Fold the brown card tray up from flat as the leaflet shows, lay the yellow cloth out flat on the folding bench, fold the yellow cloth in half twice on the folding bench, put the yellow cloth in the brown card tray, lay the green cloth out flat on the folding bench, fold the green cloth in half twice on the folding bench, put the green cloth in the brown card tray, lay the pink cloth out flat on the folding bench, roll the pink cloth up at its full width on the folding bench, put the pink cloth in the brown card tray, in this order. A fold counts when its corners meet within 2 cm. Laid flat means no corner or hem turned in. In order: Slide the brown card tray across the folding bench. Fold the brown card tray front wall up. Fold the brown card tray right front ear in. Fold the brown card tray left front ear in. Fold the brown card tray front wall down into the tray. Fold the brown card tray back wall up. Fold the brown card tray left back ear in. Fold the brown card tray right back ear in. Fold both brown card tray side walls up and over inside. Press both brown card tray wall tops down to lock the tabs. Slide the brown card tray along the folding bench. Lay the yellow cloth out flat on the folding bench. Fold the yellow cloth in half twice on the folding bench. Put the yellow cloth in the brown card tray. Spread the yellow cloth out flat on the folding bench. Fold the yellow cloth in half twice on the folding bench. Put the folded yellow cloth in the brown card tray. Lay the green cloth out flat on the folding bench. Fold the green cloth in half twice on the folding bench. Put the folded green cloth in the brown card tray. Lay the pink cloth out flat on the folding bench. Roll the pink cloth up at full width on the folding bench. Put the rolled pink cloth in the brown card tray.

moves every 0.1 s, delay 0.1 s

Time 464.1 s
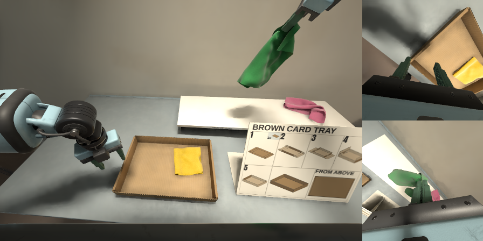C546 R583523375500579561551447568002e613503274 L439610304500600500587500550060e373533273 E500546

B501518500
B501521499
B501524499
B501526500
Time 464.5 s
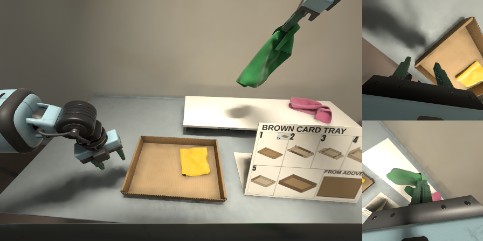C546 R583523375500579561551447568002e613503274 L439610304500600500587500550060e373533273 E500546

B501528500
B501530500
B501531500
B501533500
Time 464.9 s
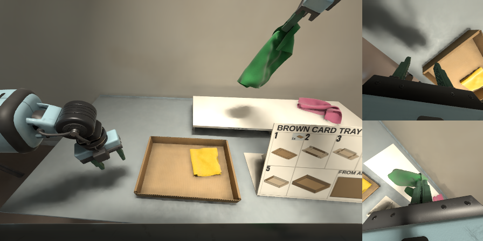C546 R583523375501579561551447568002e614503274 L439610304500600500587500549060e374533273 E500546

B501535499
B502536499
B502537500
B501538500
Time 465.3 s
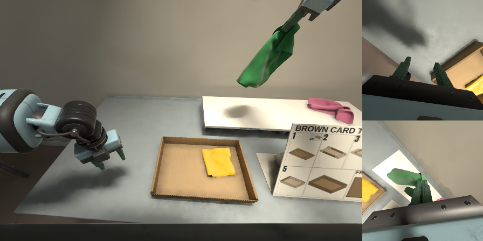C546 R583523375501579561551447568002e614503274 L440610304500600500587500549060e375533273 E500546

B501538499
B502539499
B502538500
B501538500
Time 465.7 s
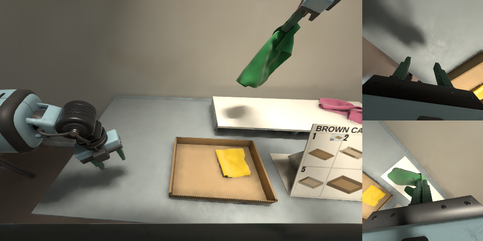C546 R583523375501579561551447568002e614503274 L439610304500600500587500550060e375533273 E500546

B501538500
B502537499
B502536499
B501535500
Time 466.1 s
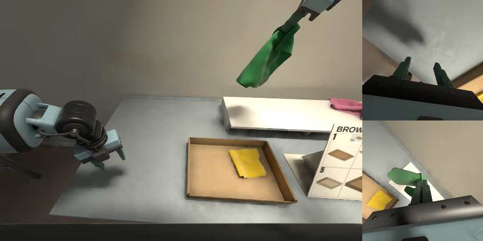C546 R583523375501579561551447568002e614503274 L440610304500600500587500549060e375533273 E500546

B501533500
B501531500
B501529500
B501528500
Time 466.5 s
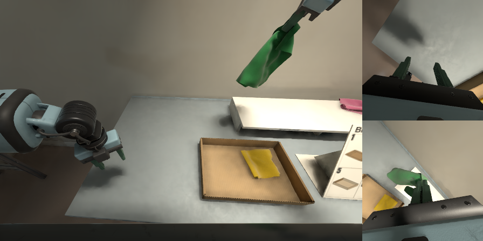C546 R583523375501579561551447568002e614503274 L440610304500600500587500549060e374533273 E500546

B501525499
B501523499
B501520500
B501517500
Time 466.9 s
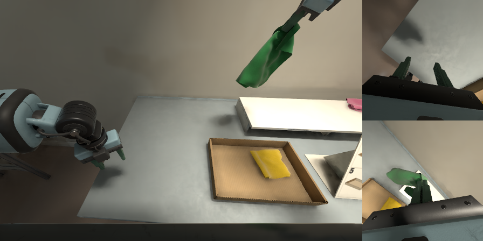C546 R583523375501579561551447568002e614503274 L440610304500600500587500549060e374533273 E500546

B501514500
B500512500
B500509500
B500505500
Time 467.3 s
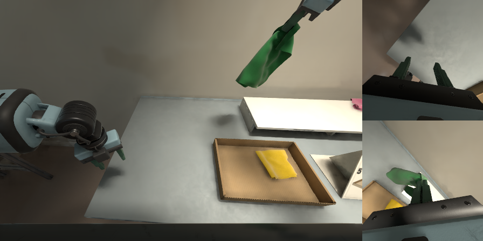C546 R583523375501579561551447568002e613503273 L440611304500600500587500549060e373533273 E500546

B500502500
hold
hold
hold
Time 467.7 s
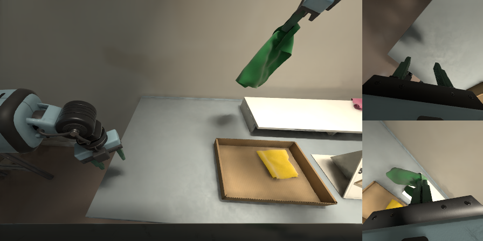C546 R583523375501579561551447568002e612503274 L439610304500600500587500549060e372533273 E500546

hold
hold
hold
hold
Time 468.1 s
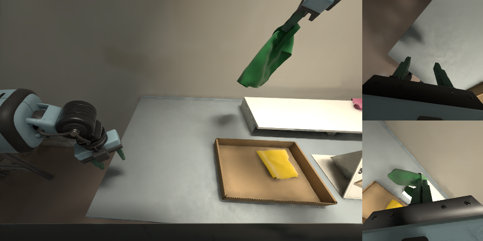C546 R583523375501579561551447568002e612503274 L440610304500600500587500549060e372533273 E500546

R485504492498500500500
R470508485495500500500
R464509483494500500500
R464509483494500500500e488492503
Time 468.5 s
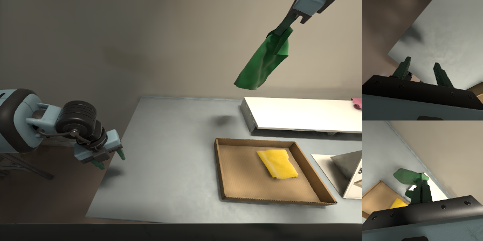C546 R575525371501582557551450570002e611502274 L440610304500600500587500549060e372533273 E500546

R465508483494500500500e487491503
R466508483494500500500e487492504
R465507482494499500500e487492505
R465509483494499500500e485494506
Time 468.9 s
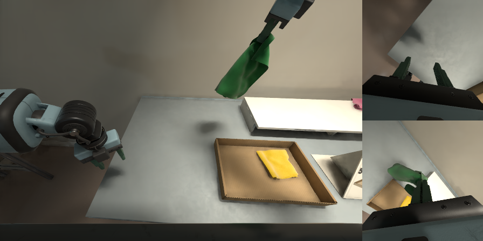C546 R559529363501587550551456574002e606499276 L440611304500600500587500550060e372534273 E500546

R465509483494500500500e484494506
R466510483494500500500e483496507
R465507483495500501500e482494506
R465511482494500500500e481497507
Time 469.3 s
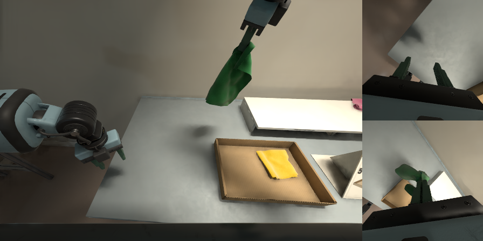C546 R544533355500591542550463578002e599496278 L440611304500600500587500549060e373533273 E500546

R466508483494499500500e480496507
R466509484494499500500e479497507
R465507484494500501500e478496507
R465509483494500501500e476498508
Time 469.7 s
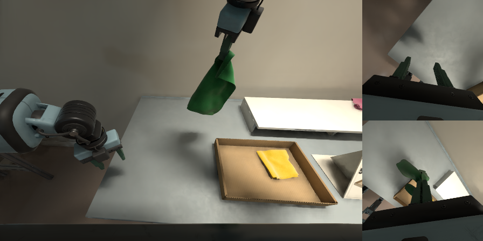C546 R528537348500594534550470581002e590494281 L440610304500600500587500550060e372533272 E500546

R464508483494500500500e476498507
R467510483494500500500e477500507
R480504490
R495504497
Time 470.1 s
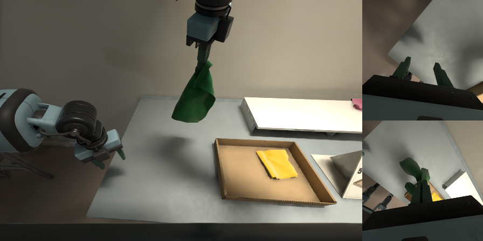C546 R514541341500597526550477583002e579493284 L440611304500600500587500550060e373533273 E500546

hold
R501500500
hold
hold
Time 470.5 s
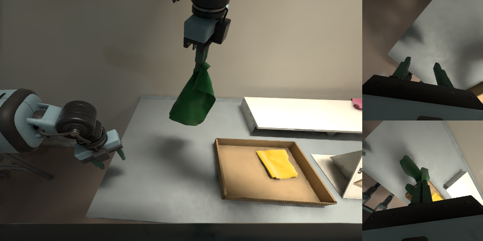C546 R513541340500597526550478583002e578494285 L440611304500600500587500549060e372533273 E500546

hold
hold
hold
hold
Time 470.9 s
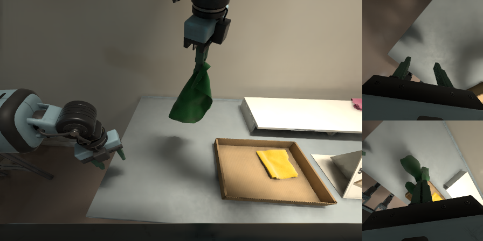C546 R513541340500597526550478583002e578494285 L440611304500600500587500549060e372533273 E500546

hold
hold
hold
hold
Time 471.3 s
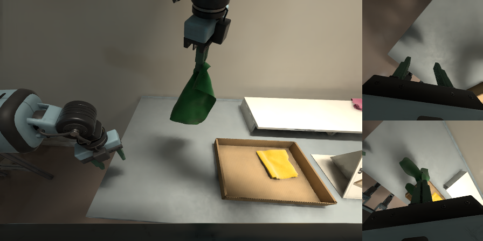C546 R513541340500597526550478583002e578494285 L440611304500600500587500549060e372533273 E500546

hold
hold
hold
hold
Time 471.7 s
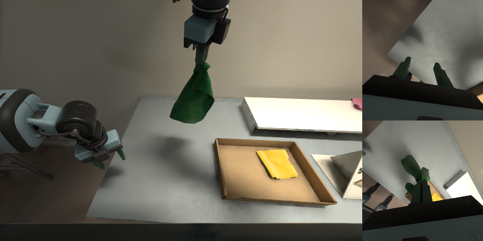C546 R513541340500597526550478583002e578494285 L440611304500600500587500549060e372533273 E500546

hold
hold
hold
hold
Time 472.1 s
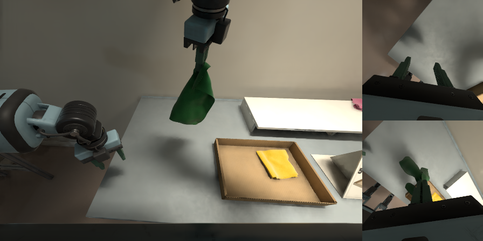C546 R513541340500597526550478583002e578494285 L440611304500600500587500549060e372533273 E500546

hold
hold
hold
hold
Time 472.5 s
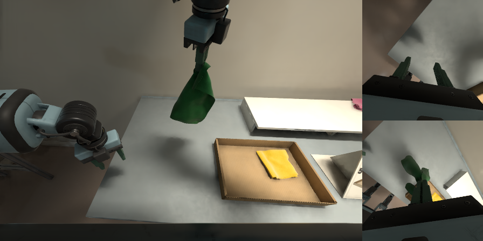C546 R513541340500597526550478583002e578494285 L440611304500600500587500549060e372533273 E500546

hold
hold
hold
hold
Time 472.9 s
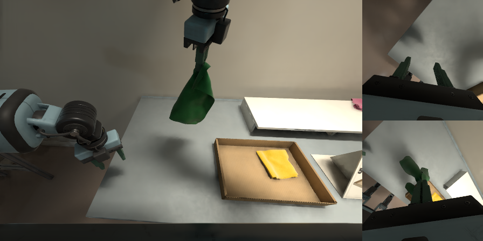C546 R513541340500597526550478583002e578494285 L440611304500600500587500549060e372533273 E500546

hold
hold
hold
hold
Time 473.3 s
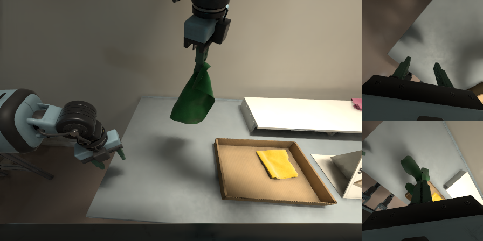C546 R513541340500597526550478583002e578494285 L440611304500600500587500549060e372533273 E500546

hold
hold
hold
hold
hold
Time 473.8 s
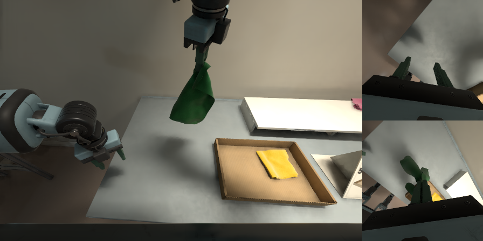C546 R513541340500597526550478583002e578494285 L440611304500600500587500549060e372533273 E500546

L504498503497496495500
L508497506495493490503
L508497507494492488500
L508498506493492488500
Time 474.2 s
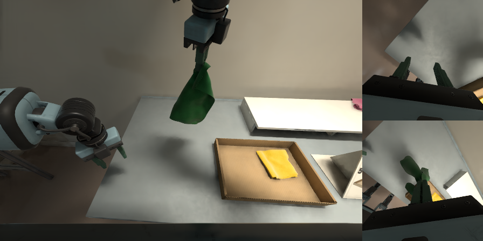C546 R513541340500597526550478583002e578494285 L441610306508600497584496554060e372535272 E500546

L509497507493492489495
L510496507494491489500
L509496507494491488500
L509496507494492488500
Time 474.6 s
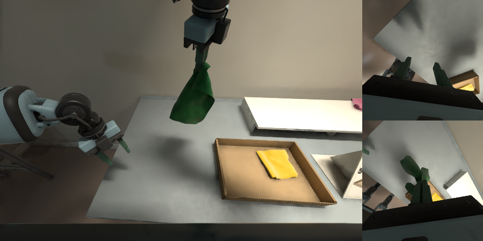C546 R513541340500597526550478583002e578494285 L445608309526596489575488566058e370537271 E500546

L509496507494492489500
L509496507493492489500
L509496507493492488500
L508495507494491488497
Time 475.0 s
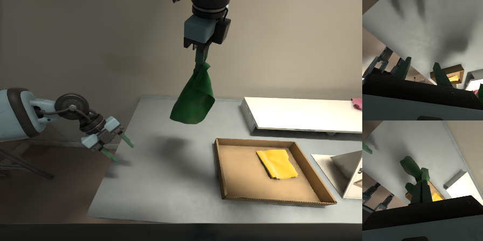C546 R513541340500597526550478583002e578494285 L449607312544588484563483576058e369541270 E500546

L508495507494491489507
L508495507494492489500
L508495508494492488500
L508495509494492488500e499506499
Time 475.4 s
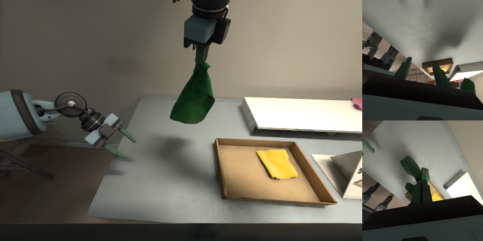C546 R513541340500597526550478583002e578494285 L453604315561577482549481585055e369545269 E500546

L508496508493492488500
L508495507494492489500
L508495507494491489503
L508495508494491488500
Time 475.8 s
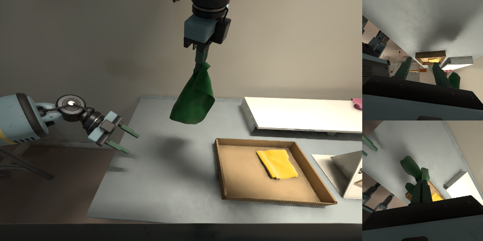C546 R513541340500597526550478583002e578494284 L456602318575564484535482592055e368548269 E500546

L507495509493492488497
L507494509493492488494
L508494509494491489500
L507495509494491489500
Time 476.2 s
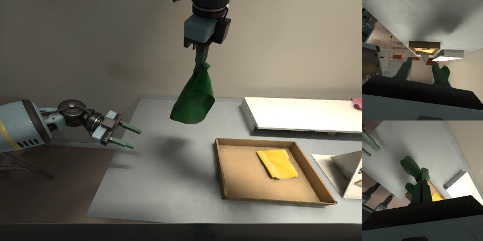C546 R513541340500597526550478583002e578494284 L460600322587547489519487597052e368553268 E500546

L507494509494492488500
L507495510494492488500
L507494511494492489500
L506494509494492489503
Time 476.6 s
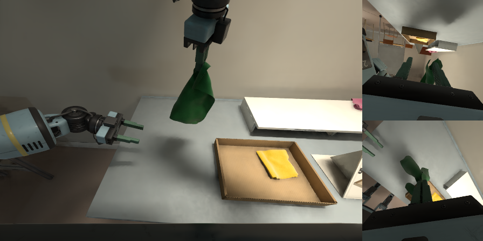C546 R513541340500597526550478583002e578494285 L463597327595531497505494600052e368558267 E500546

L504497505496495493500
L501499501499498498496
hold
L500500500500500500500
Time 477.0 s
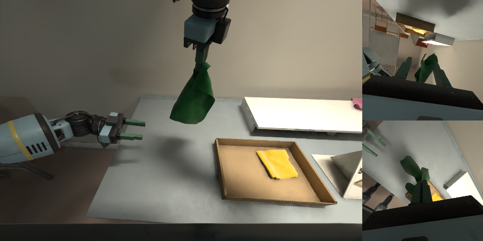C546 R513541340500597526550478583002e578494285 L465596329598521503497500600049e369561267 E500546

hold
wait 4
L501500499
hold
hold
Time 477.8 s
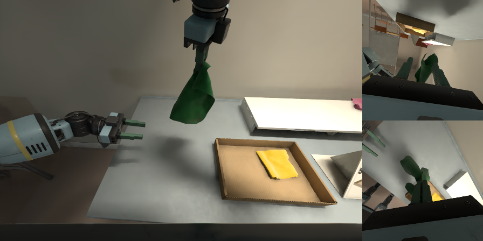C546 R513541340500597526550478583002e578494285 L465596329598521503497500600050e369561267 E500546

hold
L505497506500500500504
L510494511e508496512
L513493513
L512492513
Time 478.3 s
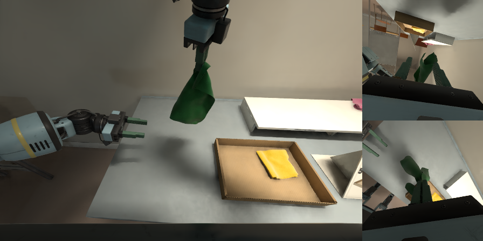C546 R513541340500597526550478583002e578494285 L467594331598521503497500600054e370561270 E500546

L512493512
L512492512
L512493511
L512494511500500500504
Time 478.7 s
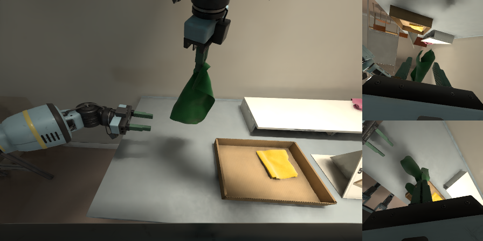C546 R513541341500597526550478583002e578494285 L473591337598521503497500600054e375560275 E500546

L511494512
L510493511
L507496507
hold
